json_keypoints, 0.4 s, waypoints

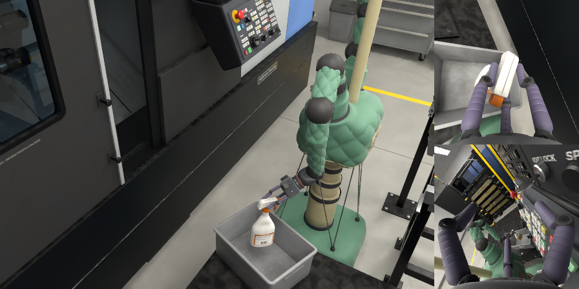R 483 -115 1097, 10 99 -7, 99 -11 -13, 102. L 118 540 389, 58 57 -58, 71 0 70, 37. Camera -350 1741 1649, 42 -69 -60, -85 -52 1
{"right": {"points": [471.2, -233.7, 1105.1, 423.3, -107.9, 1104.6, 543.4, -121.3, 1088.5]}, "left": {"points": [47.9, 471.8, 458.7, 137.7, 540.1, 408.8, 97.4, 540.2, 368.9]}}

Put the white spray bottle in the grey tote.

{"right": {"points": [471.4, -234.6, 1104.8, 423.5, -108.8, 1104.4, 543.7, -122.2, 1088.5]}, "left": {"points": [42.6, 471.3, 349.5, 120.5, 537.9, 286.2, 106.0, 538.2, 271.9]}}
